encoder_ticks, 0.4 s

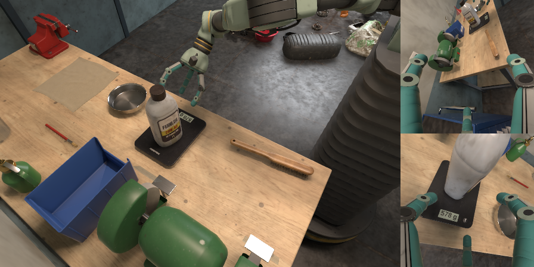R joints 101 24 119 104 98 98 108, 423 -627 130, 70 -12 -70, -14 -99 3, 113, tips 0 -66 147, 56 32 147, -55 32 147. L joints 38 46 -28 144 -131 75 -114, 401 68 274, 40 -81 -43, -92 -34 -21, 142, tips 0 82 147, 71 -41 147, -71 -41 147. Torso joints 480. Camera 866 -209 707, -47 -37 -80, -57 82 -4
3196,2324,3397,3226,3167,3160,3272,113,0,-66,147,56,32,147,-55,32,147,2476,2572,1730,3687,557,2905,753,142,0,82,147,71,-41,147,-71,-41,147,480

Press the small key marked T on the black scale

3158,2376,3403,3117,3110,3150,3307,84,0,-55,147,40,23,147,-39,22,147,2477,2572,1730,3687,558,2906,753,142,0,82,147,71,-41,147,-71,-41,147,479
